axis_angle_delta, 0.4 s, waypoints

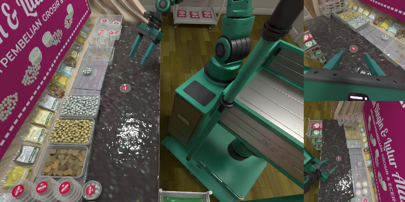R 576 263 133, -7 72 -69, 99 -1 -12, 86. Camera 52 652 711, 40 -38 -83, -68 -73 1

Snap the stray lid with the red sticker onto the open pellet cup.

position: -0.7 7.6 -6.3; rotation: -0.85 -0.08 -0.52 18.1
